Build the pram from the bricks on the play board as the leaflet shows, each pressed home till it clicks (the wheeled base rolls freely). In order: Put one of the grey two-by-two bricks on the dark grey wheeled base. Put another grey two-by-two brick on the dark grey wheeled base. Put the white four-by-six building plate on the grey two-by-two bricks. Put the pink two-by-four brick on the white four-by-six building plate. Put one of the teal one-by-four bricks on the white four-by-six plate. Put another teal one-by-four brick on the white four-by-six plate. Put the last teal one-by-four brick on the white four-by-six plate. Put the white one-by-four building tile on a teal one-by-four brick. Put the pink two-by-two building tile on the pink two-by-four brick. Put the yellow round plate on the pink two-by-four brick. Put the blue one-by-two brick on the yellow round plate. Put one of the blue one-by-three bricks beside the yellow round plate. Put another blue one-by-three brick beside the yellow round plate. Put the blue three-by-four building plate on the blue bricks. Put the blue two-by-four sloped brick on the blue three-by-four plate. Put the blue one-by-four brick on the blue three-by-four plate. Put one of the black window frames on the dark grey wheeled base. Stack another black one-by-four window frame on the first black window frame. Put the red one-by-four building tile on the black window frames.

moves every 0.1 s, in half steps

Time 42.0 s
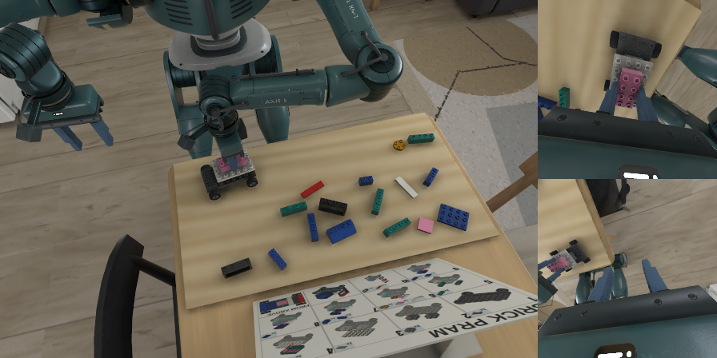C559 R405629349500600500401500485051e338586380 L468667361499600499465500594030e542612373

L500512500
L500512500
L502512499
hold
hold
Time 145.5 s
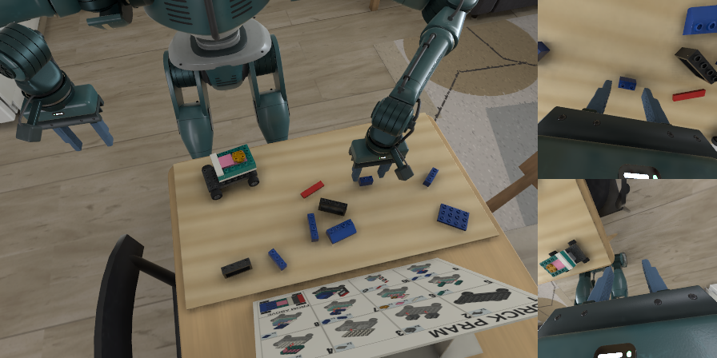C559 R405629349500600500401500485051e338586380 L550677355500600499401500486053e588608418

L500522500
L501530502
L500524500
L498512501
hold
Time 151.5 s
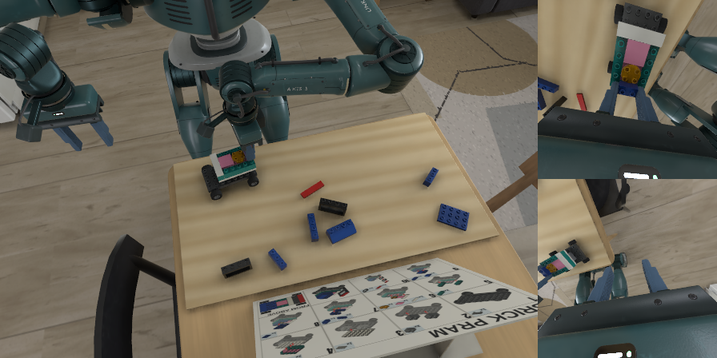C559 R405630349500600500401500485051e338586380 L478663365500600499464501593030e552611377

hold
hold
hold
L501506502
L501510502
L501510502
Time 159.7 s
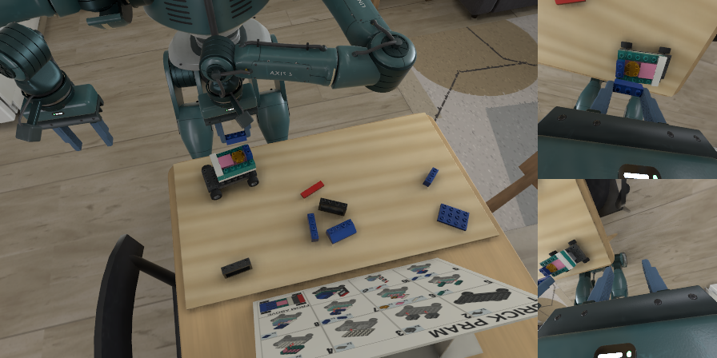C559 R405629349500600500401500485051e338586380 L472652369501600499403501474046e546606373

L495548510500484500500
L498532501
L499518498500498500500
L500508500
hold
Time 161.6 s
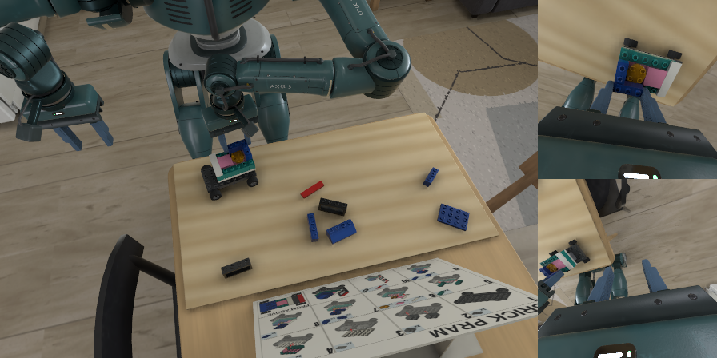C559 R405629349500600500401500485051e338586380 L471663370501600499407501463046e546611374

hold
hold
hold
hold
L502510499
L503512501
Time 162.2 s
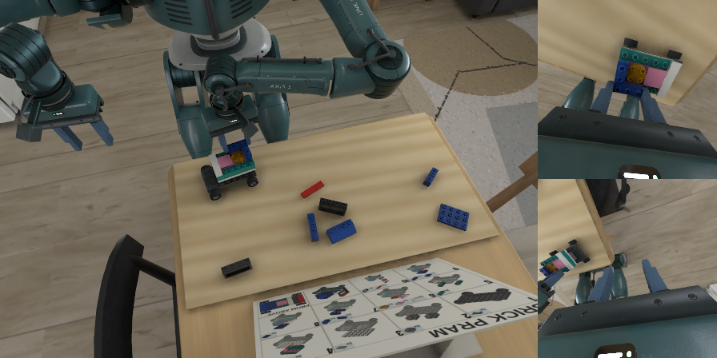C559 R405629349500600500401500485051e338586380 L471663370501600499407501464046e546612374

L502514499
L500512500
hold
L502512499
hold
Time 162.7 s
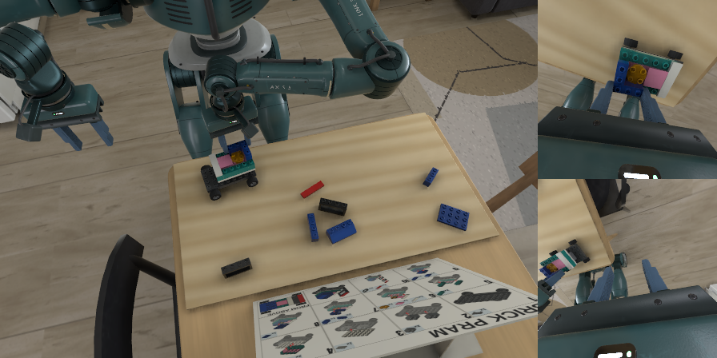C559 R405629349500600500401500485051e338586380 L471664370501600499407501463046e546612374

hold
L502506499
L502502499
L500500500
L500500500500500500514
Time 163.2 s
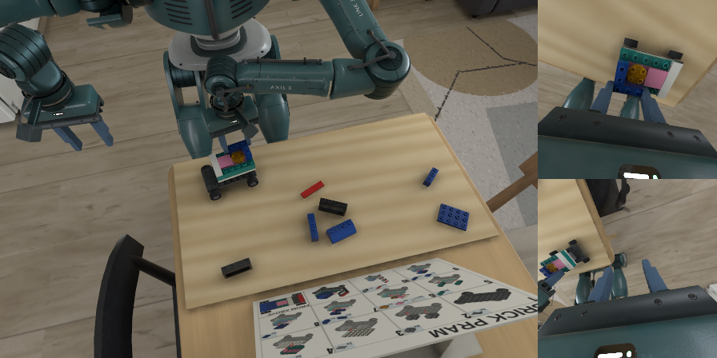C559 R405630349500600500401500485051e338586380 L471664370501600499407501463046e546612374

L500500500500500500513
hold
hold
L500496500
L502482499
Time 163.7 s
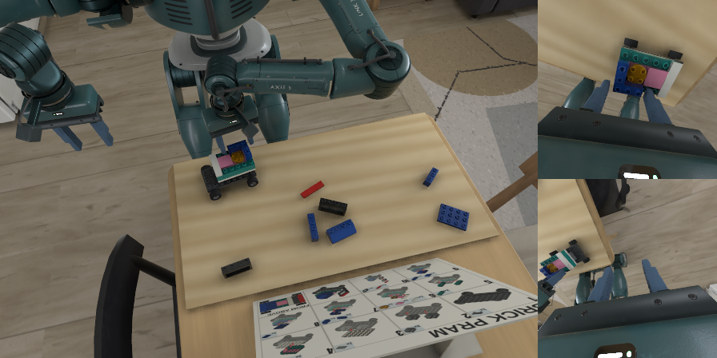C559 R405629349500600500401500485051e338586380 L471663370501600499407501463059e546612374

L506462500
L525440498500496500500
L549430496502492499510
L577448492502490499500
L597480487500488500500
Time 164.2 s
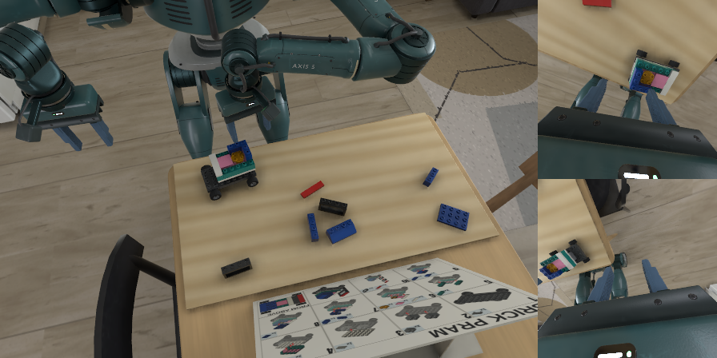C559 R405629349500600500401500485051e338586380 L484649369501600499409501458069e555605377

L607504486500486500500e593486566
L608518488500486500500
L606522489500486500500
L606522489500488500500
L605520487500488500500
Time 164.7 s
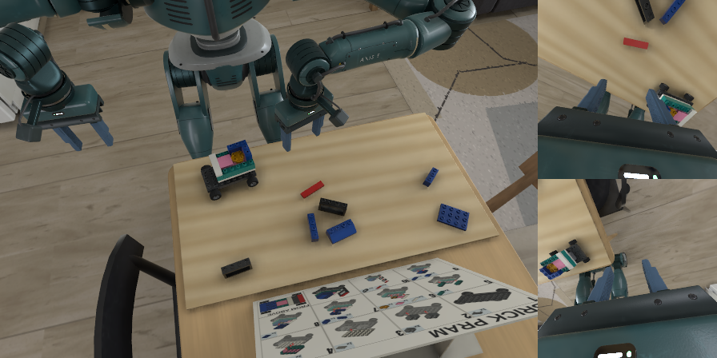C559 R405629349500600500401500485051e338586380 L510653366500600499415500448069e578603398

L605522487501486497500
L606522489501486497500
L608522490500486500500
L603520487500486500500
L604520485499486498500
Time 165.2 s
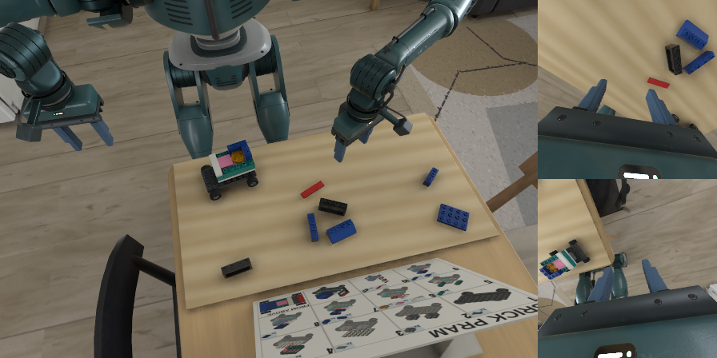C559 R405629349500600500401500485051e338586380 L538659362500600500422500438069e589601418

L607520486499488498500
L611522487500486500500e512486544
L608522488500486500500e510486537
L606522489499486498500
L606522489499488498500
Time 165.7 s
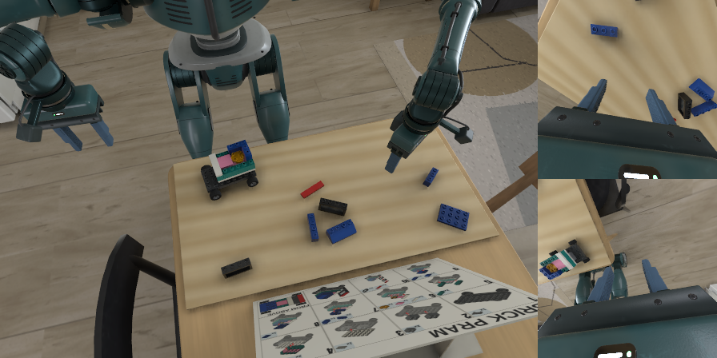C559 R405630349500600500401500485051e338586380 L569665358501600500431501428069e592599428

L606524489500488500500
L600530490500486500500
L590538492499486498500
L563540494
L532536496
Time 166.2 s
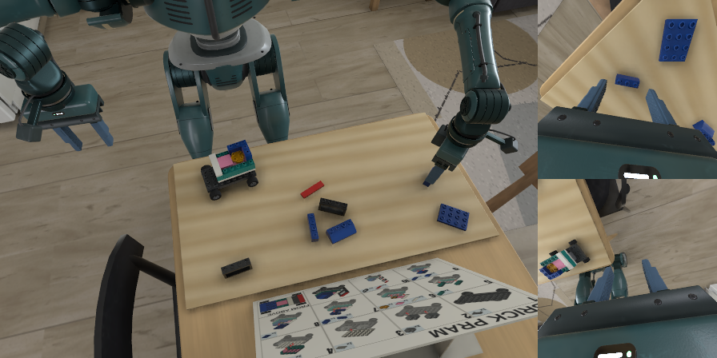C559 R406629349500600500401500485051e338586380 L591674356501600501438501421069e592601429

L511522496
L504508499500498500500
L500500500
hold
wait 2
L496506499
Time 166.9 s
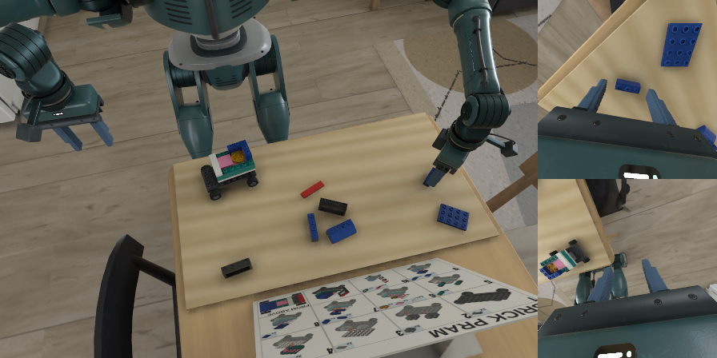C559 R405629349500600500401500485051e338586380 L592676356501600501439501421069e591602428

L492514501500498500500
L492526501
L496530499500498500500
L499522498
L500512500
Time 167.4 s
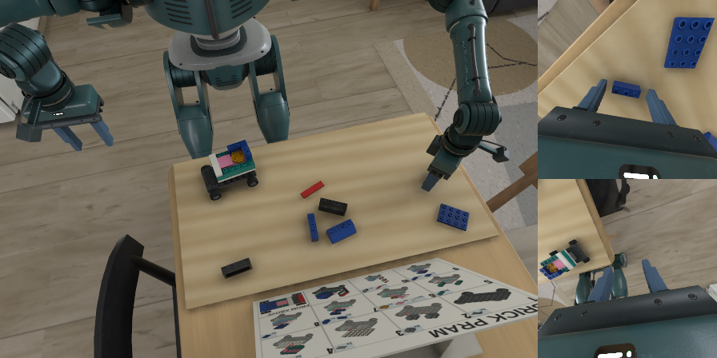C559 R405629349500600500401500485051e338586380 L591681356501600501440501420069e591604427

hold
hold
L500500500500500500466
hold
hold
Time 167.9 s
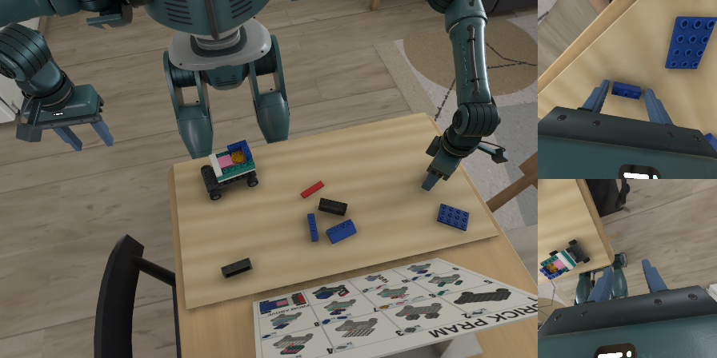C559 R405629349500600500401500485051e338586380 L591682356501600501440501420061e591604427

hold
hold
hold
hold
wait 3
L487486500500502500500
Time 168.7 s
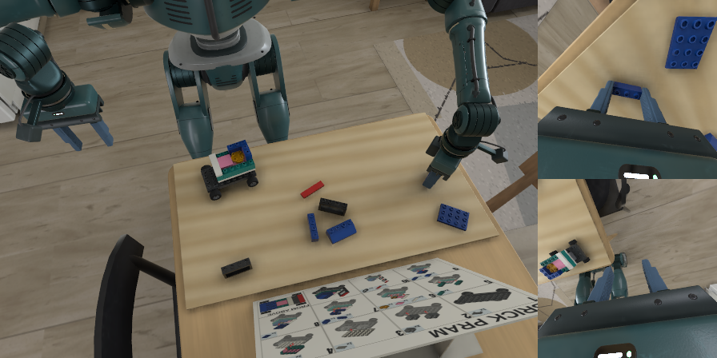C559 R405629349500600500401500485051e338586380 L591682356501600501440501420046e591604427

L471472501500504500500
L442464502499508498500
L412464501500512500500e503486501
L395464501500514500500e500488487
L395466501501514502500
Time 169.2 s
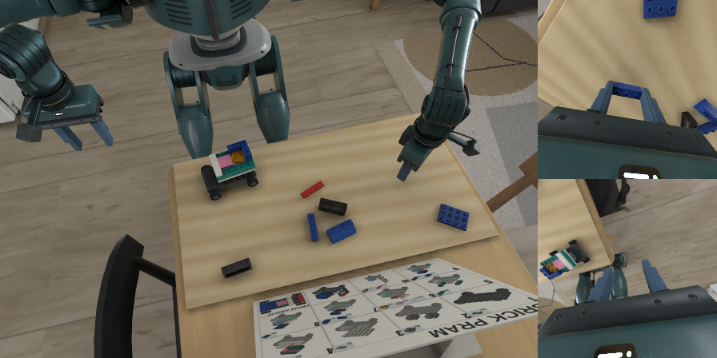C559 R405630349500600500401500485051e338586380 L573674356502600500434501425046e591601427

L393468501501514502500
L393466501501514502500
L392466499500514500500
L394466497500514500500
L394468499500514500500
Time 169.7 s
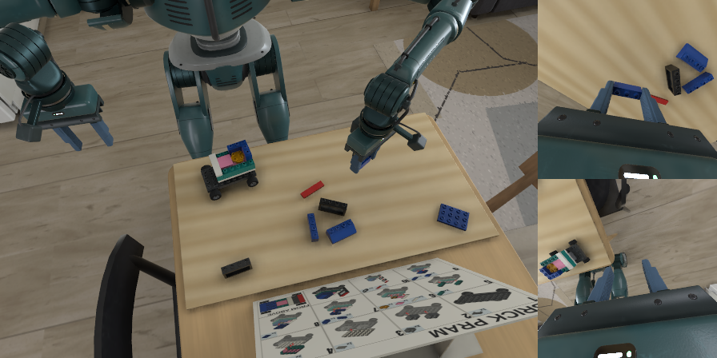C559 R405629349500600500401500485051e338586380 L542664357501600499424501435046e588602417

L392470499501516502500
L393472501501516502500e467504433
L396472503500514500500e462500430
L395472501500514500500e455502426
L394470499501514502500e445500423
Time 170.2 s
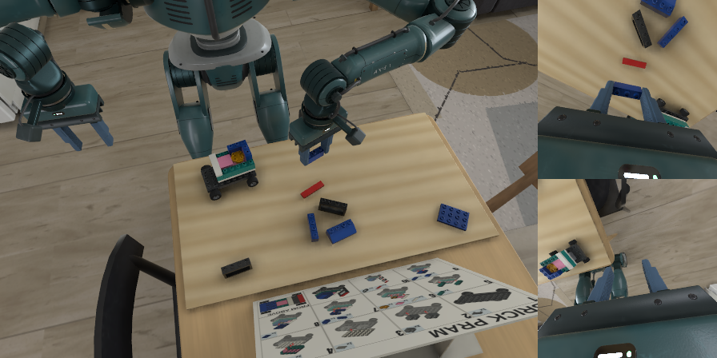C559 R405629349500600500401500485051e338586380 L517657357501600499416501446046e579604399

L396468496501514502500
L396470498500514500500
L395476501500514500500
L393484501500516500500
L401512501500514500500
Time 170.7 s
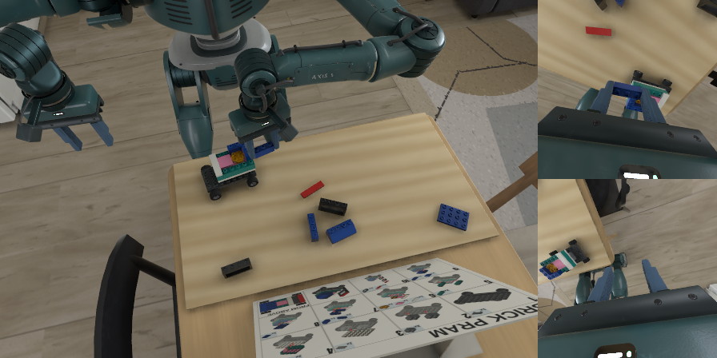C559 R405629349500600500401500485051e338586380 L485650357502600500409501459046e559603379

L416538500501514502500
L450548502
L481546500498504501500e484520497
L497532499498502501500e501508502
L500518500
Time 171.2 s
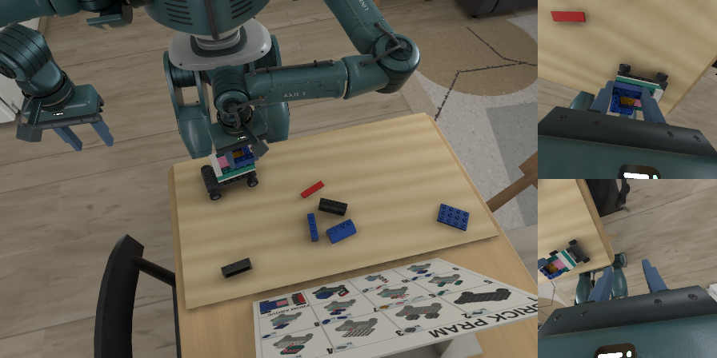C559 R406629349500600500401500485051e338586380 L476660357501600499407501464046e549608375

L500508500
L501506502
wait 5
L500500500
hold
L499502503
hold
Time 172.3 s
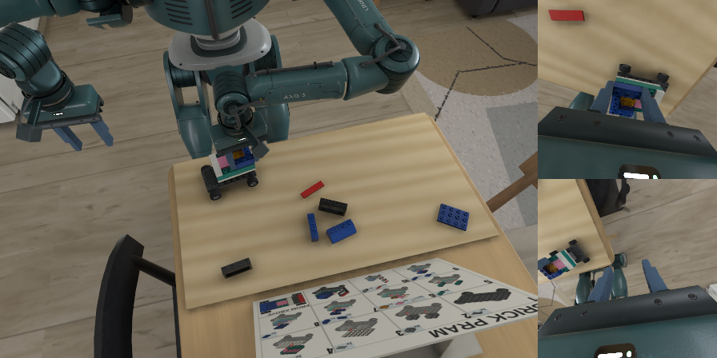C559 R405629349500600500401500485051e338586380 L476661357501600499407501464046e549609375

L499504503
L499506503
L500508500
L500508500
hold
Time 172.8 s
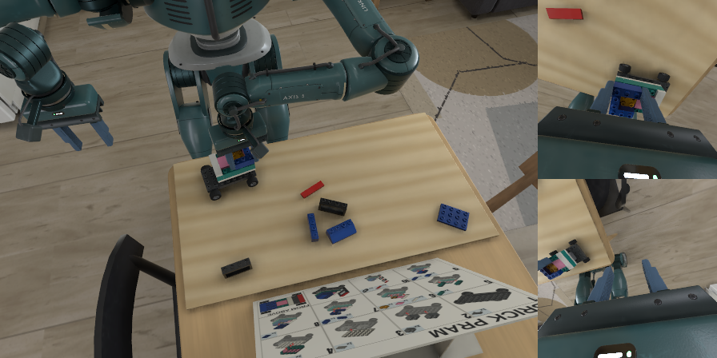C559 R405629349500600500401500485051e338586380 L476662358501600499407500464046e549609375

hold
hold
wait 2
L502510499
L502514499
L502516499
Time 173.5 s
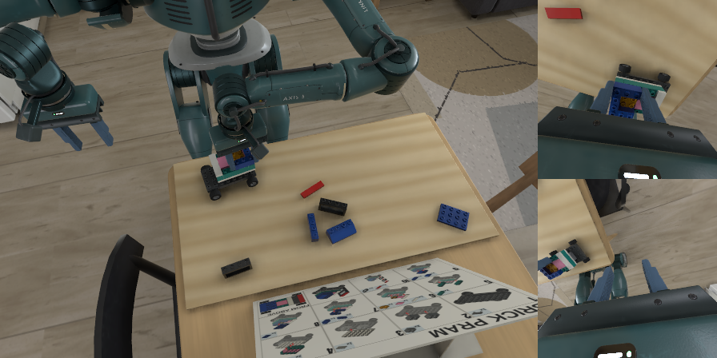C559 R405629349500600500401500485051e338586380 L476663358501600499407500464046e549610375

L502514499
hold
L502514499
hold
hold
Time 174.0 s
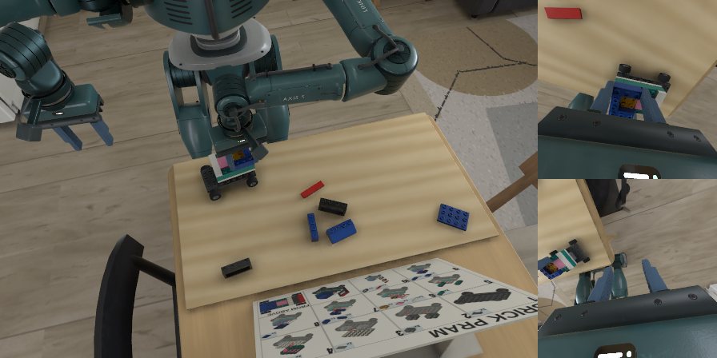C559 R405629349500600500401500485051e338586380 L476663358501600499407501464046e549610375

hold
L502508499
L502504499
L500502500
L500500500500500500514
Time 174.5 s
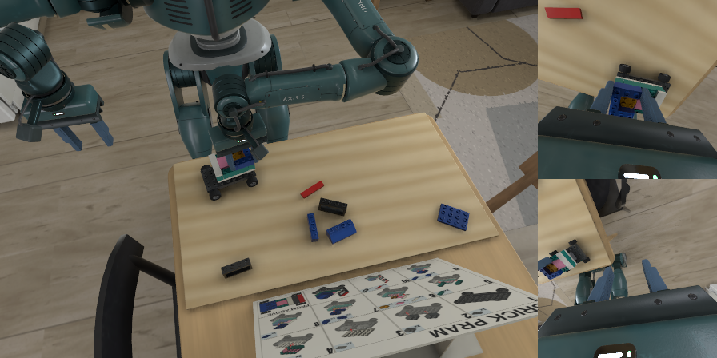C559 R405630349500600500401500485051e338586380 L476663358501600499407501464046e549610375

L500500500500500500513
hold
hold
L500498500
L504484501
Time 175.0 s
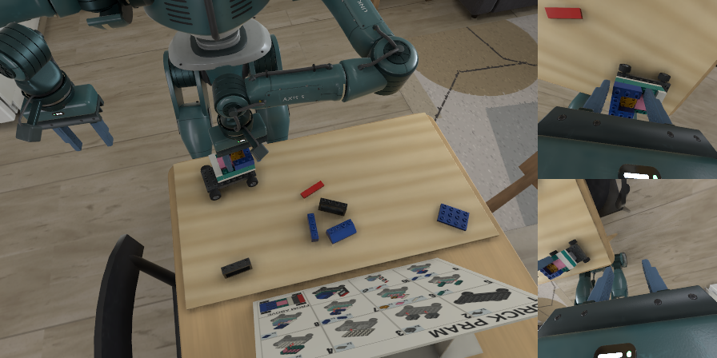C559 R405629349500600500401500485051e338586380 L476663358501600500407501464059e549610375

L512468498
L539456489500506500500
L570456481500512500526
L592474478500516500500
L603496479500520500500
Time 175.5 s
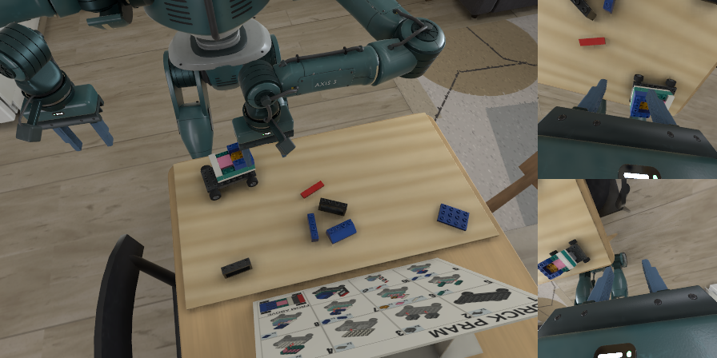C559 R405629349500600500401500485051e338586380 L492654354501600499404500473074e560604380

L604510478500520500500
L604514476502520499500e562488555
L605514474500520500500
L608514475499520498500
L604516478499520498500
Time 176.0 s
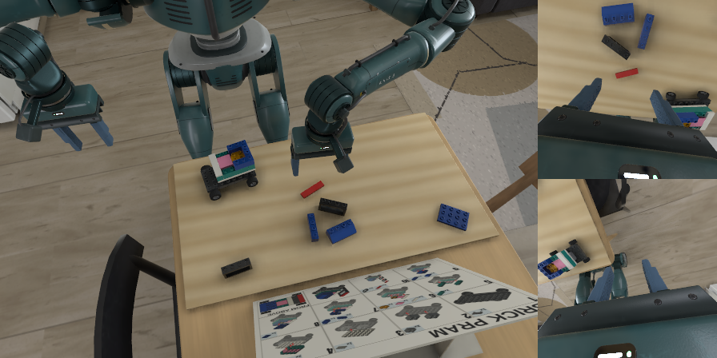C559 R405629349500600500401500485051e338586380 L517657348500600499401500489085e576602395

L604516476500522500500
L603516475500522500500
L602516477499520498500
L602516477499520498500
L606518476500520500500
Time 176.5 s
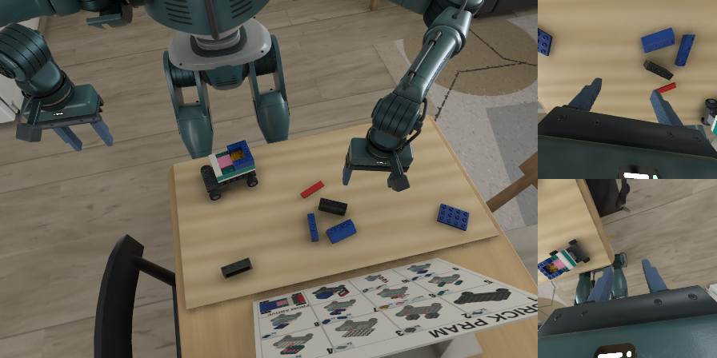C559 R405629349500600500401500485051e338586380 L548662341500600499401500511085e583602406

L608518475500522500500e510494518
L608518475499522498500e508490512
L606516476499520498500
L606516478500520500500
L608518477500522500500
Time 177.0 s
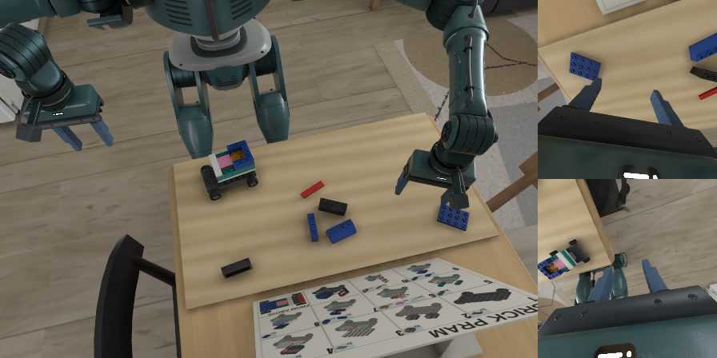C559 R405629349500600500401500485051e338586380 L577666334500600500404500529085e585601408

L604526476499522498500
L593540476497520499500
L580550480497518499500
L551550488499512498500
L525544494499506498500
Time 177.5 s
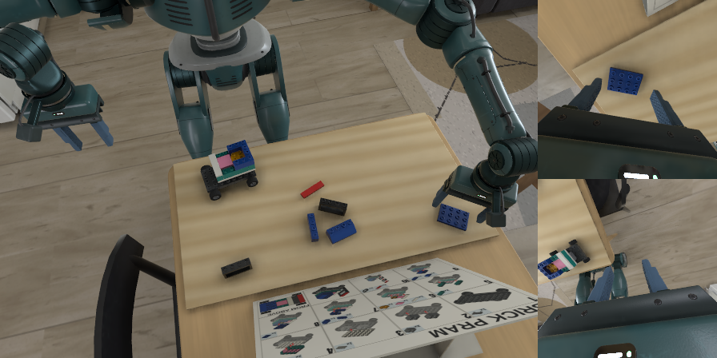C559 R406629349500600500401500485051e338586380 L597677330500600499410500543085e580606402

L507524496
hold
hold
hold
hold
L501506502
